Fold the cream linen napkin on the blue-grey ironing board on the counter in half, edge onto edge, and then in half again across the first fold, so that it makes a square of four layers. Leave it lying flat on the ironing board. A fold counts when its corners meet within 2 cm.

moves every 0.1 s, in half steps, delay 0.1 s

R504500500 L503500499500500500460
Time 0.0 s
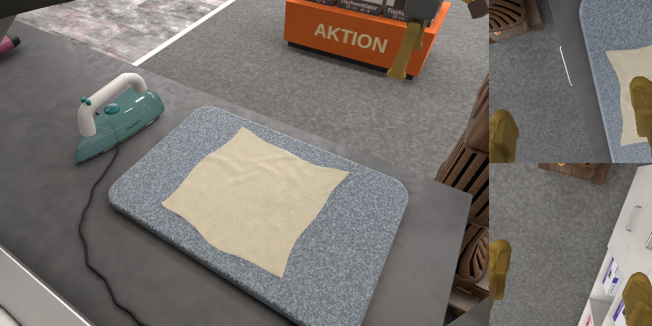C548 R621596475500600501446500416100e695534502 L574585388501600500446501416100e648531412

L494506487499496502460
L479520469501492503460
L459538444500486507460
L441554422501480510465
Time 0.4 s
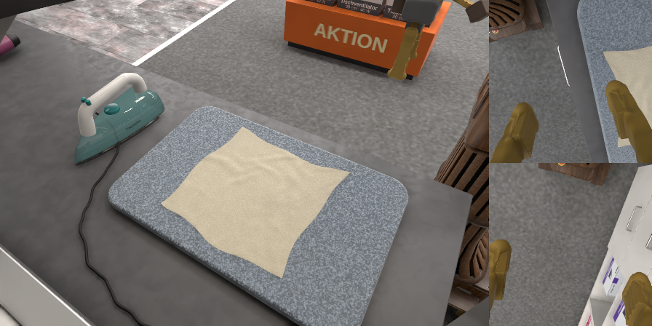C548 R622596475500600500446500416100e695534502 L573586386501600500448500414053e647531412

L430566406502474513500e396524460
L422572399502472513500e388532454
L419574396502472513500e386538450
L419574396502472513500e386544446
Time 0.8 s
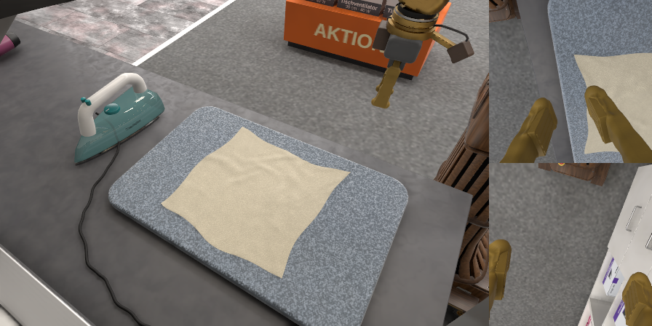C548 R622596475500600500446500416100e695534502 L562596373495600501459499409028e637532405

L418574395501472514500e390550443
L419574396501472514500e392558440
L418574395501470514500e395564437
L419574393501470514500e399572435
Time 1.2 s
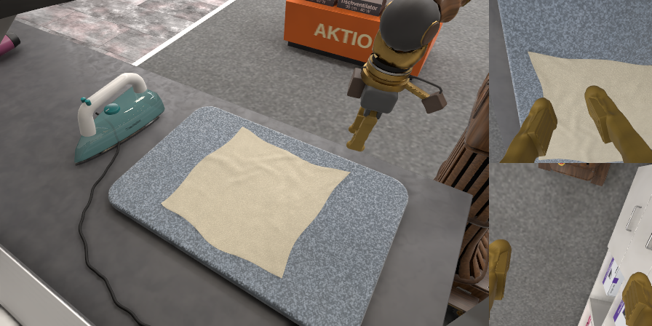C548 R622596475500600500446500416100e695533502 L549608357489599501473498404028e623537395

L419574393503470515500e403580432
L420574394503472515500
L419574396502472517500
L419574396500472516500
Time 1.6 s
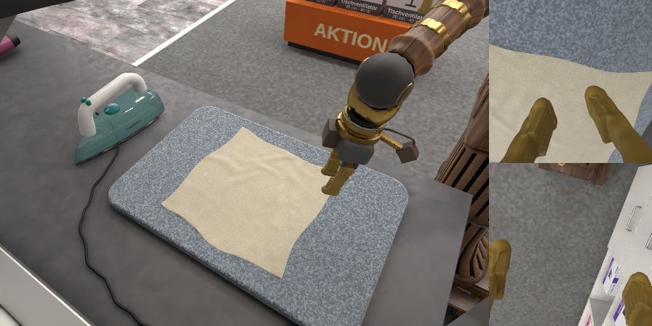C548 R621596475500600500446500416100e695534502 L536619341483598500488498401028e610545383

L419574396501472514500
L419574396501470514500
L425570401501472514500
L436566412501474514500
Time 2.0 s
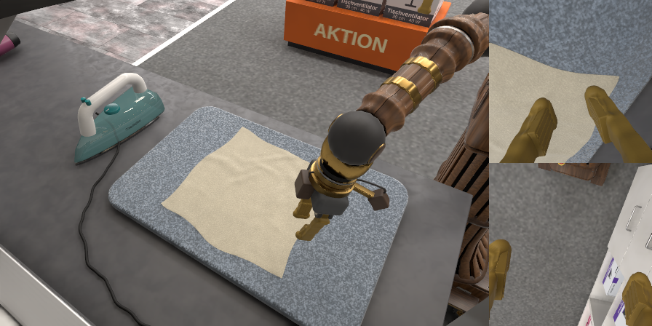C548 R621596475500600500446500416100e695534502 L523631326477597498504499400028e600559370

L452554428500480512500
L465544445501484510500
L479530465500490507500
L490516481
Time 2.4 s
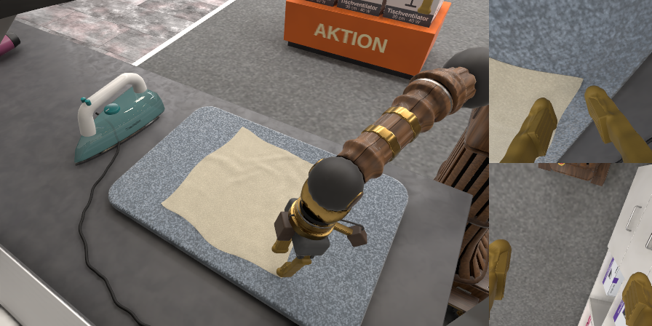C548 R621596475500600500446500416100e695534502 L514639315472596496514500401028e595575359

hold
hold
hold
hold
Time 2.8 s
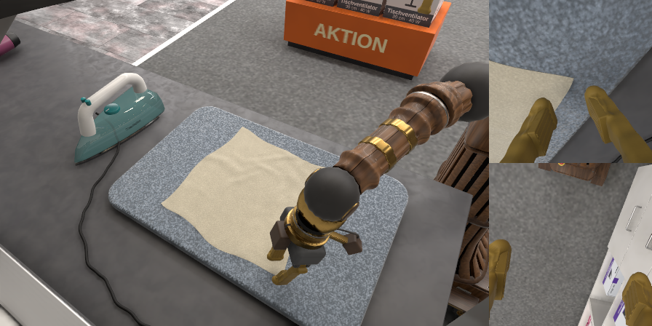C548 R621596475500600500446500416100e695534502 L513641313471596495516500401028e594579356

hold
hold
L511498502
hold
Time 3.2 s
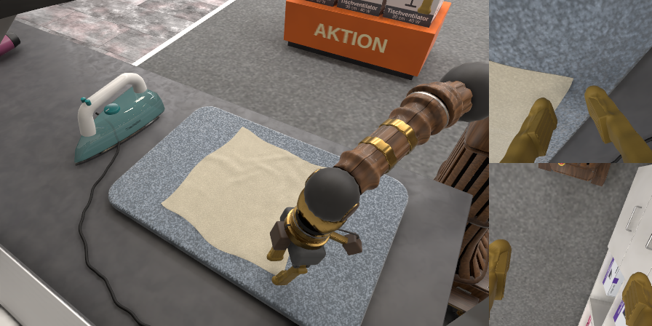C548 R621596475500600500446500416100e695534502 L513641313471596495516500401028e594579356

L511496502
hold
hold
hold
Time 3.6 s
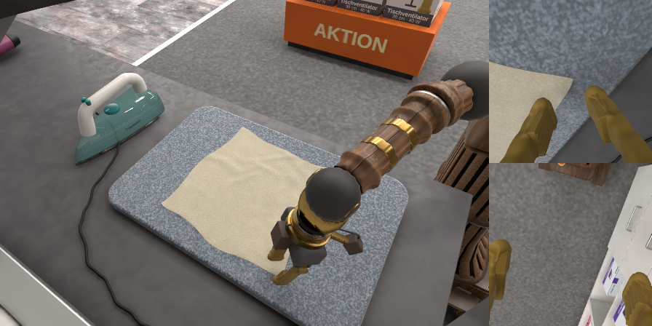C548 R621596475500600500446500416100e695534502 L513641313471596495516500401028e594579356

hold
L508502502
L509506505500498500500
L509510505
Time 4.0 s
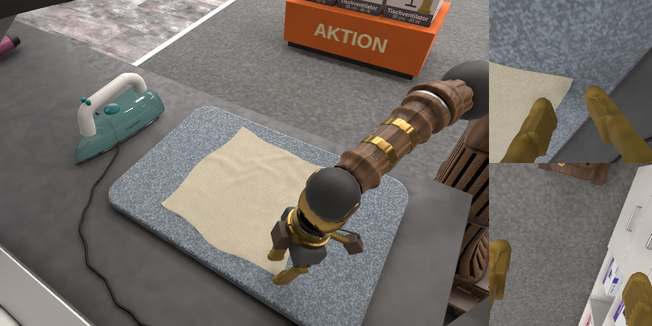C548 R621596475500600500446500416100e695534502 L513641313471596495516500401028e594579356

L509512505
L509514505
L509514505
L509514505
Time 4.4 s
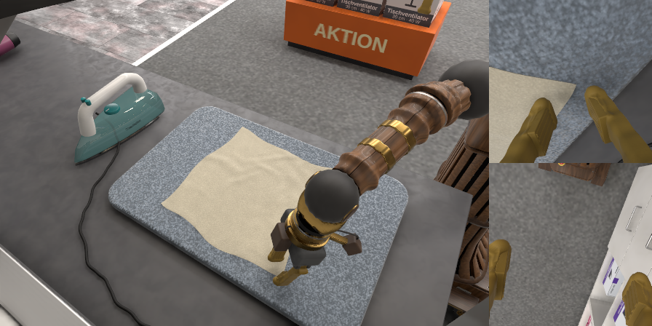C548 R621596475500600500446500416100e695534502 L513643313471596495517500401028e594579356

L509512505
L508514502
L508514502
L508514502
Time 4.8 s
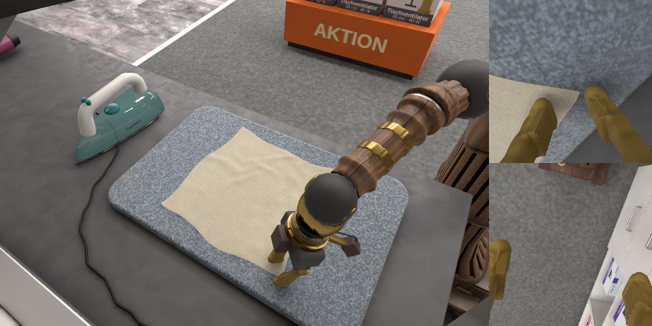C548 R621596475500600500446500416100e695534502 L513646314471596495517500401028e594579357

L508514502
R504500500 L506498501
L507498500
hold
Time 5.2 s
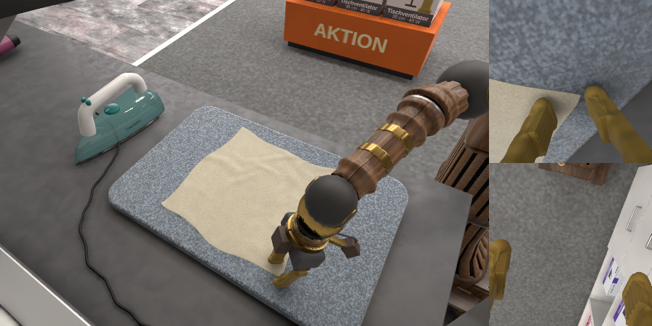C548 R622596475500600500446500416100e695534502 L514646314471595495517500401028e593579357

hold
hold
hold
L508500502
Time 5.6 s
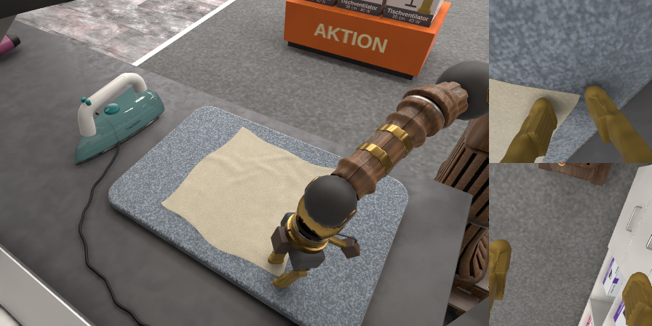C548 R622596475500600500446500416100e695534502 L514646314471596495517500401028e593579357

L508504502
L507504504
L507504508500500500493
R502500497 L506506510
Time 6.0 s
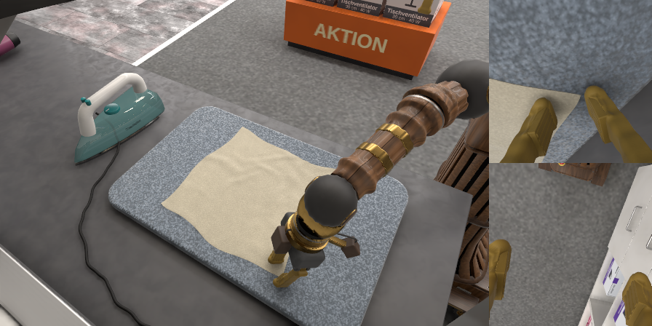C548 R622596475500600500446500416100e695534502 L514646314471596495517500401028e593579357

L505506515500500500486
L505506512
L505506512500500500493
L505506512500500500494
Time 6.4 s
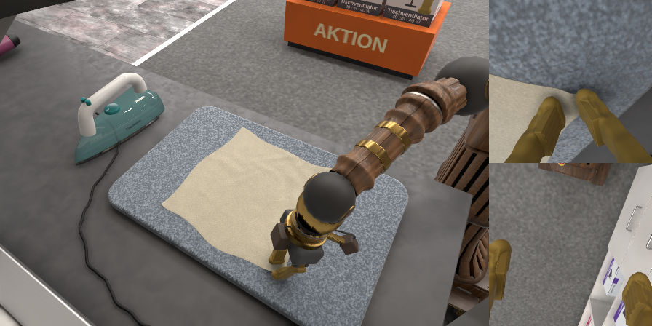C548 R622596475500600500446500416100e695534502 L513647316471595495517500401009e593579358

L506504510500500500495
hold
L506504506
hold
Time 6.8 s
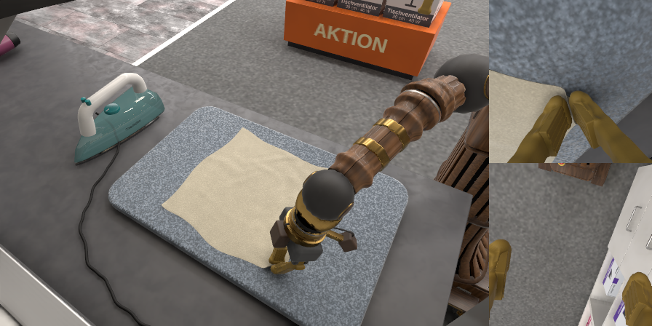C548 R622596475500600500446500416100e695534502 L513647317471596495517500401001e593578359

hold
hold
hold
L501490522501500498500
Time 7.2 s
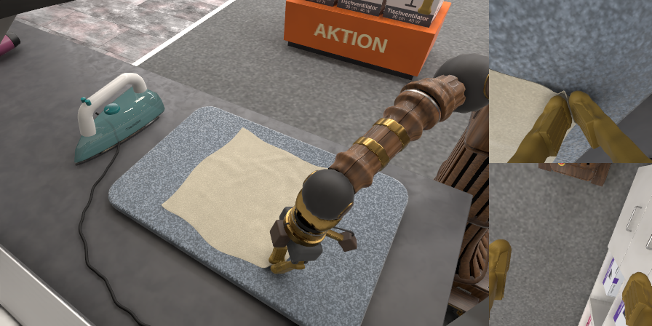C548 R622596475500600500446500416100e695534502 L513647317471596495517500401001e593578359

L498474543
L492458574501500494500
L490446598501502491500
L489454614501504487500
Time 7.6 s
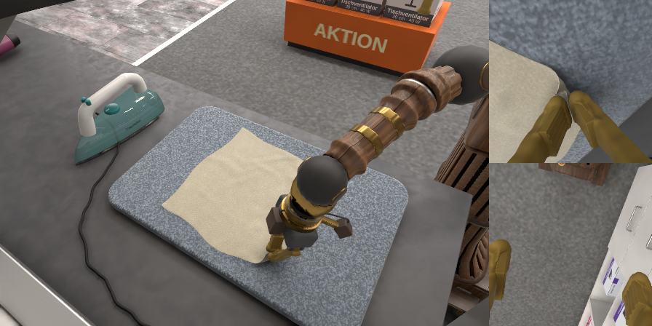C548 R622596475500600500446500416100e695534502 L512644324472596496517500401001e593576363

L488470620500508484500
L490486612499518481500
L495494601497530482500
L497498589495540485500
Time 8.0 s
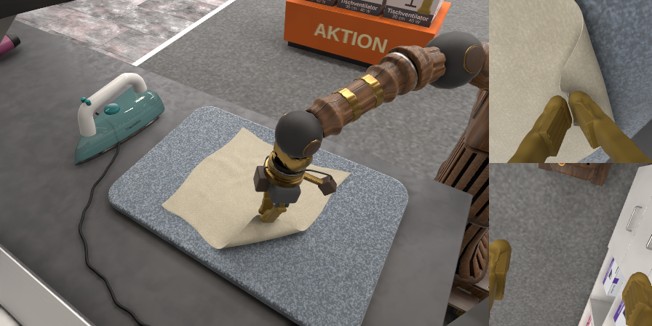C548 R622596475500600500446500416100e695534502 L509639341481598496511499401001e591575372

L499500585494546490500
L503500583494548494500
L506500582496550495500
L519500576498548492500
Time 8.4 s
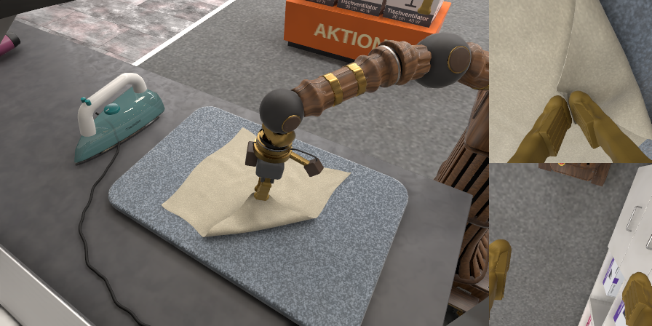C548 R622596475500600500446500416100e695534502 L507639354486599497488495401001e589578377

L532500569499546486500
L545500563500544479500
L554500559500544479500e489526535
L560500556501546482500
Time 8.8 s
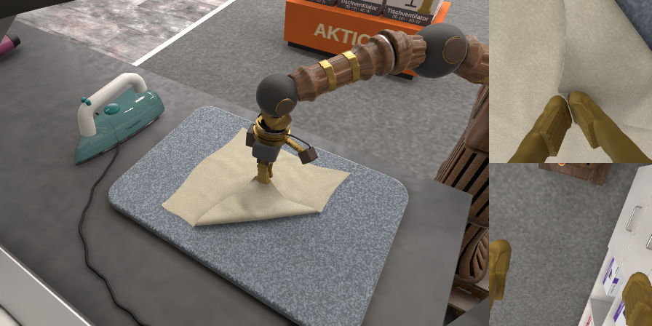C548 R622596475500600500446500416100e695534502 L510639365493600499464496407001e590576382

L567500552501548487500
L570498550501550491500
L574498543500552496500
L578498536501552498500
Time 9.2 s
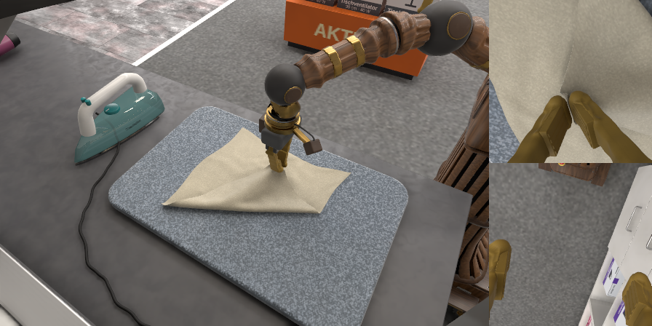C548 R622596475500600500446500416100e695534502 L518639373500600500441500419001e593570390

L582498529500552500500
L585504524500552500500
L588510516500552500500e532466532
L592518509500550500500e527470525
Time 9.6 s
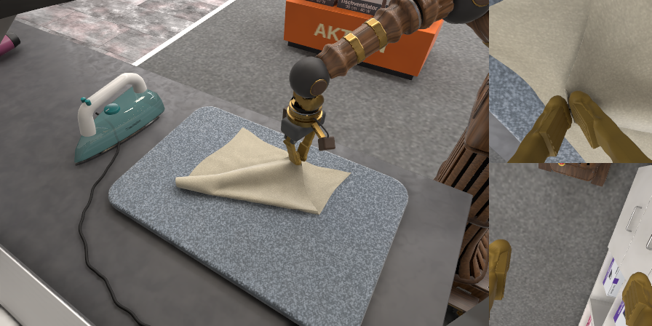C548 R622596475500600500446501416100e695534502 L530640378499600500421500438001e600558396

L590522501498550499500
L584522495498546499500
L573518489499542497500
L558512487501534498500
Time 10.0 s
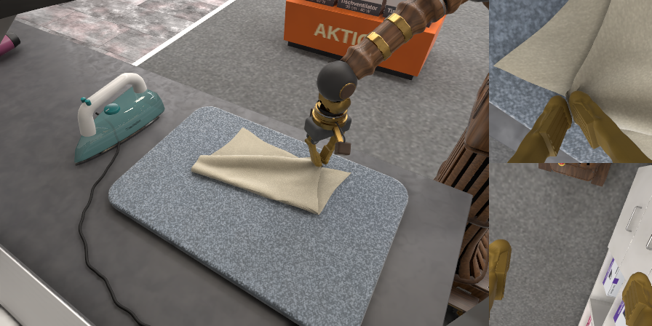C548 R622596475500600500446500416100e695534502 L543643378499600500408499461001e608550398

L545506487501526498500
L530502492
L517500494500508500500
hold
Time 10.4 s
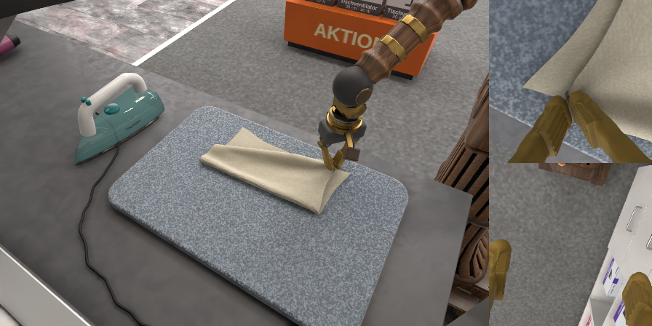C548 R622596475500600500446500416100e695534502 L549644377500600500404500473001e611545395

L505498499
hold
hold
hold
hold
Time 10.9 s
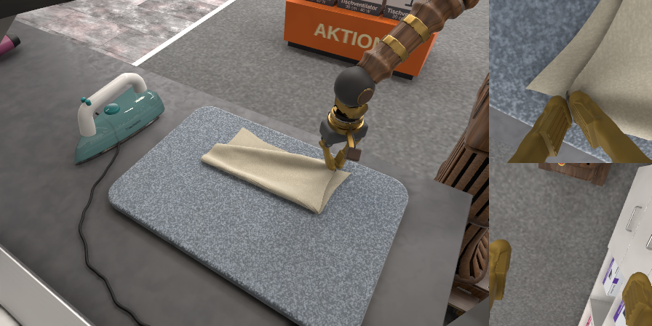C548 R622596475500600500446500416100e695534502 L550644377500600500403500474001e612545395

hold
hold
hold
hold
hold
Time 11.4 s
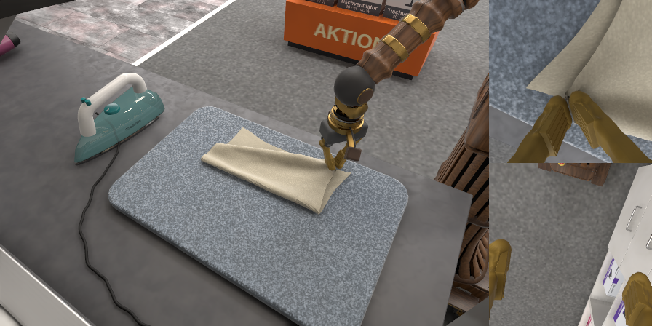C548 R622596475500600500446500416100e695534502 L550644377500600500403500474001e612545395

hold
hold
hold
hold
hold
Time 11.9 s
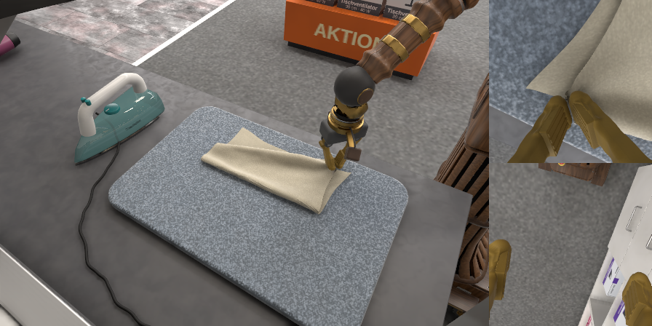C548 R622596475500600500446500416100e695534502 L550644377500600500403500474001e612545395

hold
hold
hold
hold
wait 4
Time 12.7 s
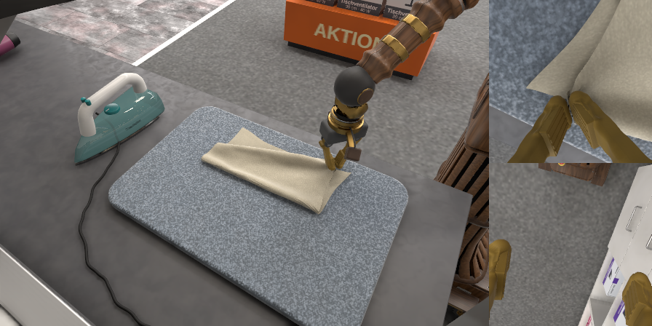C548 R622596475500600500446500416100e695534502 L550644377500600500403500474001e612545395

hold
hold
hold
hold
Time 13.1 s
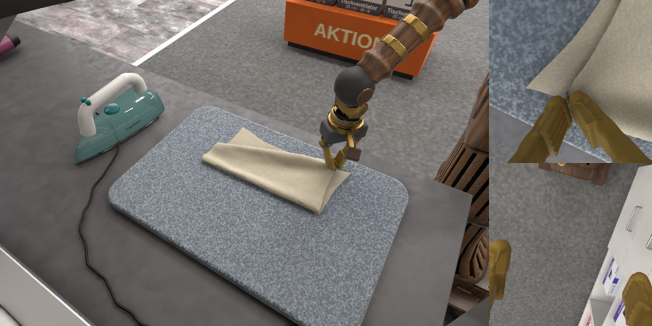C548 R622596475500600500446500416100e695534502 L550644377500600500403500474001e612545395

hold
hold
hold
hold
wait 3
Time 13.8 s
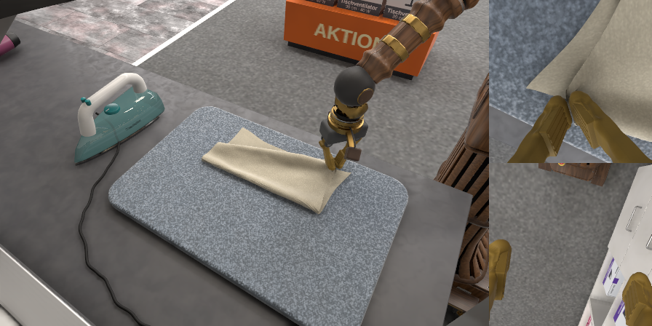C548 R622596475500600500446500416100e695534502 L550644377500600500403500474001e612545395

hold
hold
hold
hold
hold
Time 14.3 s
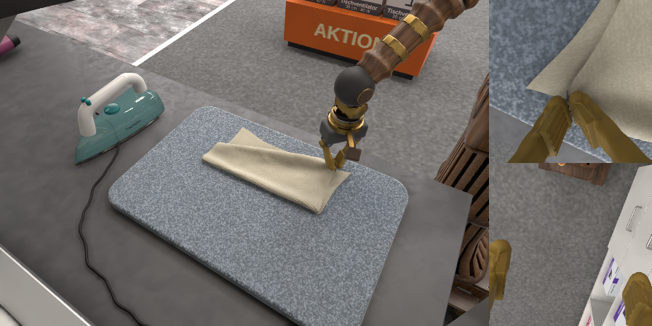C548 R622596475500600500446500416100e695534502 L550645377500600500403500474001e612545395

hold
hold
hold
hold
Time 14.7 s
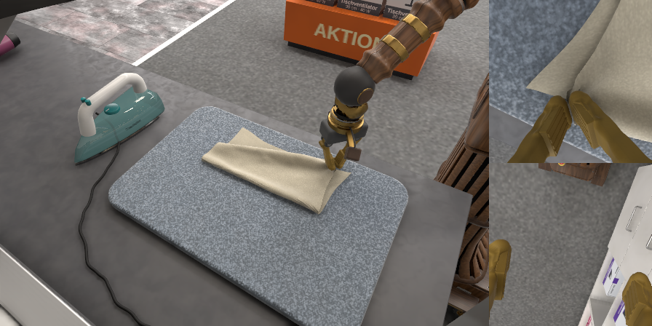C548 R622596475500600500446500416100e695534502 L550644377500600500403500474001e612545395

hold
hold
hold
hold
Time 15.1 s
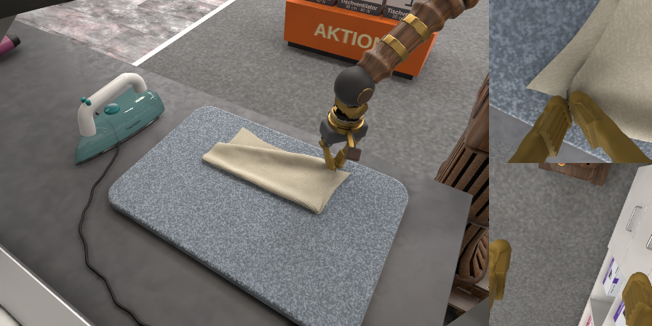C548 R622596475500600500446500416100e695534502 L550644377500600500403500474001e612545395

hold
hold
hold
hold
hold
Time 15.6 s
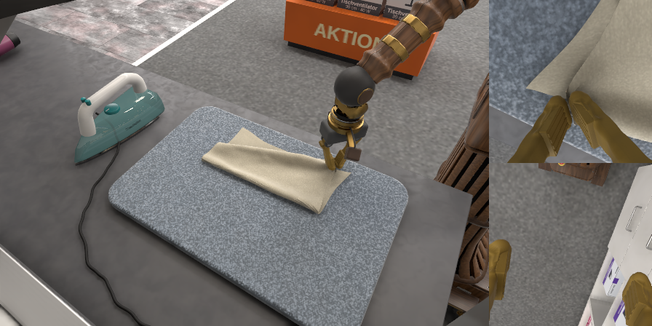C548 R622596475500600500446500416100e695534502 L550644377500600500403500474001e612545395

L502498497500500500538
hold
hold
hold
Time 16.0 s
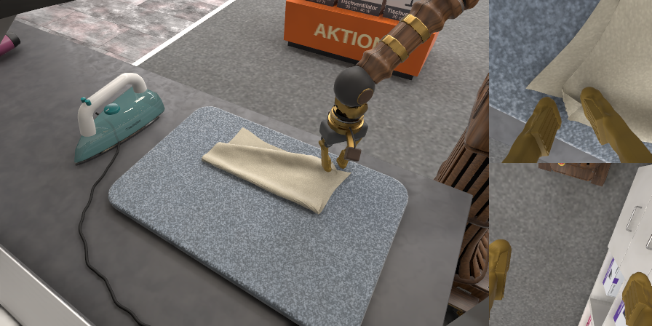C548 R622596475500600500446500416100e695534502 L550645377500600500403500474030e612545395

hold
L509502496
L520506493
L532508493
L539508497
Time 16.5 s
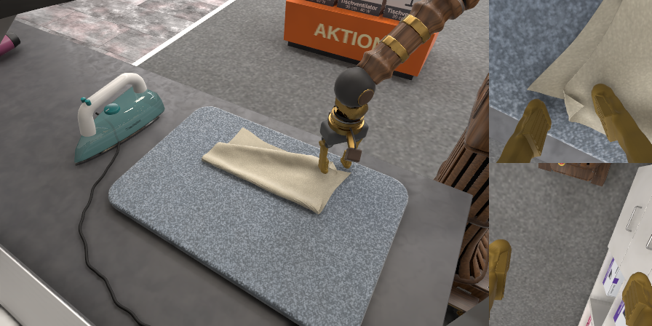C548 R622596475500600500446500416100e695534502 L551645376500600500403500474040e612545395

L546504501
L551502504
L550500506
L542500503
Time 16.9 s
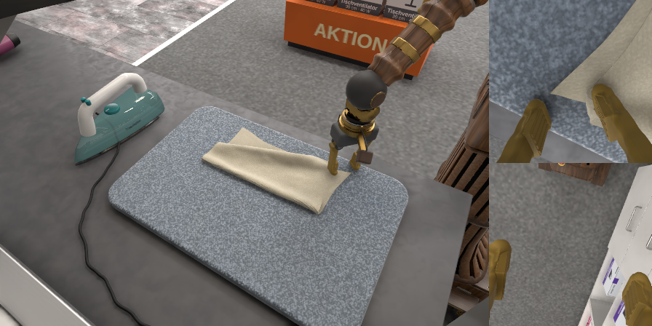C548 R622596475500600500446500416100e695534502 L557646376500600500403500474040e615542395

L530502504
L518506501
L510506499
hold
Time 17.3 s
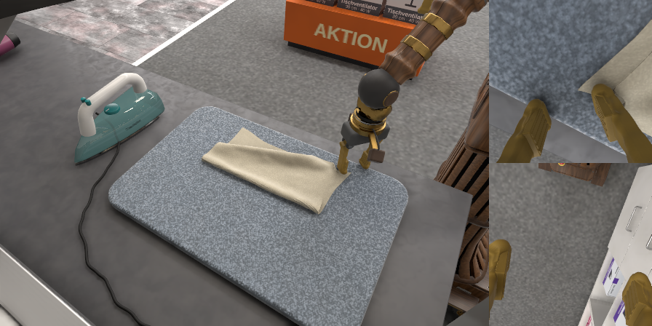C548 R622596475500600500446500416100e695534502 L562647377500600500403500474040e618540395

L505504499
hold
hold
L505490499
L504474498501498498504e490512525
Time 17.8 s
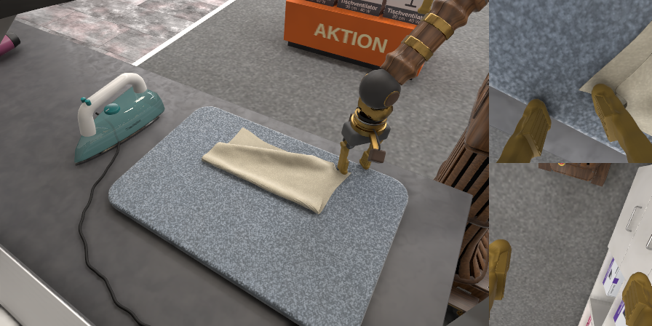C548 R622596475500600500446500416100e695534502 L562647377499600500403499474040e618540395

L498456499503492502500
L485440503508484507500
L460434509512474511500
L432436514514464515500
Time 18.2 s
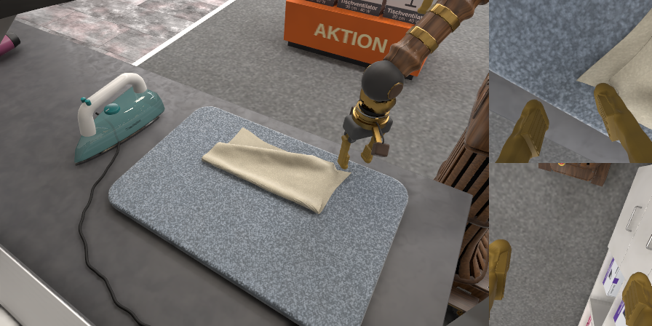C548 R622596475500600500446500416100e695534502 L561641378498600502405499470044e620539396

L407452520518460517500
L392470523519456518500e441546510
L384486525518456520500
L379494525518456520500
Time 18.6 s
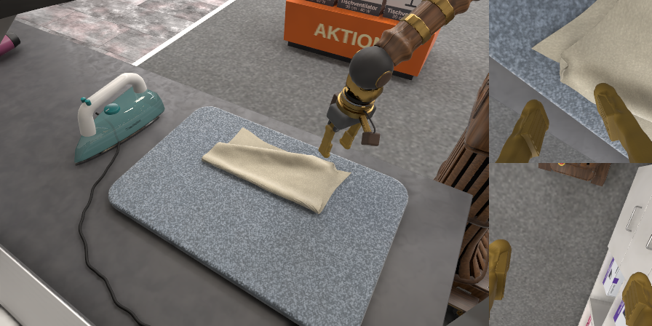C548 R622596475500600500446500416100e695534502 L547634381488599509414495450044e619539395

L378496527520456521500
L379498525520456521500
L379498525520456521500
L379498525520454521500
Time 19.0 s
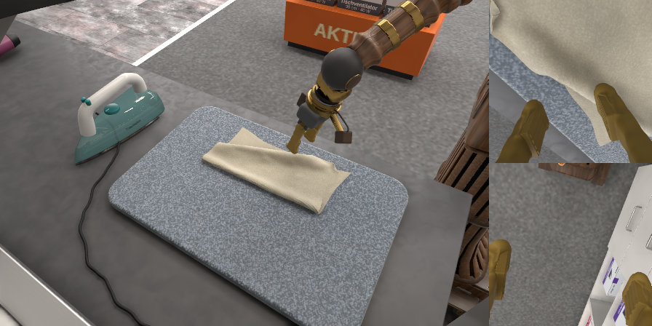C548 R622596475500600500446500416100e695533502 L528633385476596515428493431044e611546394

L379498525520454521500e427592518
L379498525520454521500
L380500523517456522500
L385502523517456522500
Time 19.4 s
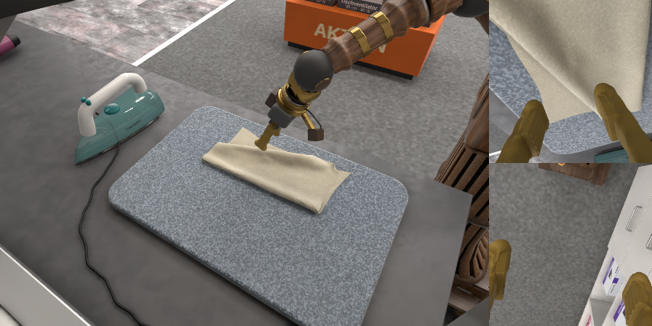C548 R622596475500600500446500416100e695534502 L509633389463591517448495415044e603555395

L396510520518460520500
L411516518517464519500
L432522514514470515500
L451520509509478512500
